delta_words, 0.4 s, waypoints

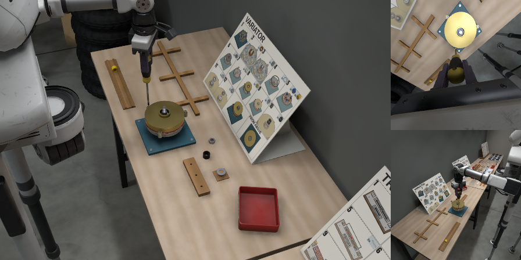R -122 893 1134, 0 100 0, -20 0 -98, 31. Base. Camera 1982, 2 72 70, 100 -3 0

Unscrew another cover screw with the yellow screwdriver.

R left 3 up 3 near 2 cw 48 close 31 B500500500
